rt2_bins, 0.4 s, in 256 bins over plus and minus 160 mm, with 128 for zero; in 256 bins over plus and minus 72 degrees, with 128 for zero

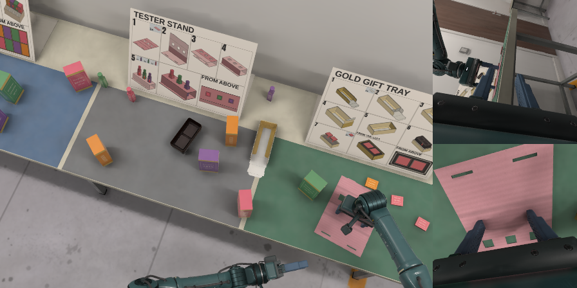R 580 -40 14, 0 0 -100, 7 100 0, 77. L 378 43 -5, 60 -80 0, 0 0 -100, 39. Base. Camera 140 222 1445, 31 15 -94, 43 -90 0

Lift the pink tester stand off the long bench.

0 114 127 129 128 128 132 77 128 128 129 128 128 128 164 128 128 128
